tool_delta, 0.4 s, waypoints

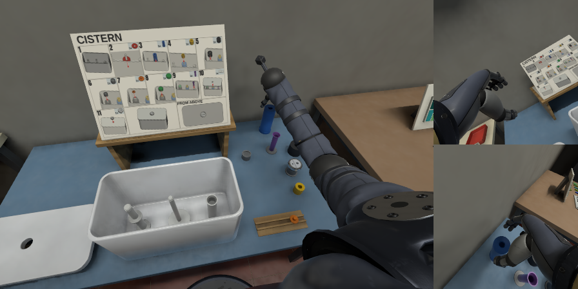R 231 501 663, -16 93 34, 91 0 42, 74, tips 15 2 124, 24 91 125, 7 91 125, -10 40 66, -21 39 59. L -458 167 154, 12 81 58, 8 57 -82, 65, tips 15 -7 124, 21 -87 125, 4 -86 125, -12 -87 122, -27 -88 110. Base. Head -26 49. Camera 668, 0 76 65, 100 0 0

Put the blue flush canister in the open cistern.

R483501546500500500501t500500500i500500500m500500500r500500500l501500500 L500500500500500500501t500500500i500500500m500500501r500500500l500499500 E501500
